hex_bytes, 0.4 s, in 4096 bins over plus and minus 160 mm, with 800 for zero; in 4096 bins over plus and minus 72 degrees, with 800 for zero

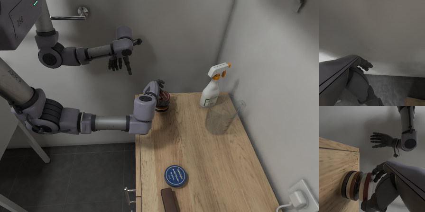R 37 631 648, 65 60 46, -50 -12 86, 66, tips 15 7 124, 25 94 125, 5 82 125, -14 83 122, -36 83 109. L -161 673 887, 15 96 -24, 63 -28 -72, 96, tips 15 12 123, 26 -105 124, 5 -106 125, -16 -106 122, -40 -102 103. Camera 712, 3 73 68, 100 -4 0

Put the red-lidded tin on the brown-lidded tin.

85C80585580080080075F7E676980380D8957FA800800800800800800800800800800801800800800800000800800800800800800800800800800800800800800800
